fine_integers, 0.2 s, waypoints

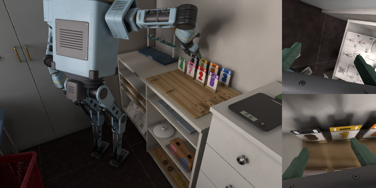R 403 -575 929, 56 -28 -78, -43 -90 2, 85. L 132 298 441, 55 -22 -80, 66 -48 58, 110. Base. Camera -882 -819 1435, 74 39 -55, 45 -89 -3
40292,-57480,92933,27508,-6164,9559,8482,13164,29763,44110,22857,12326,5461,11000,0,0,0

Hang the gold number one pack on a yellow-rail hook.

39563,-60133,89959,26765,-7550,9776,8482,13158,29780,44096,22858,12327,5461,11000,1,-14,1
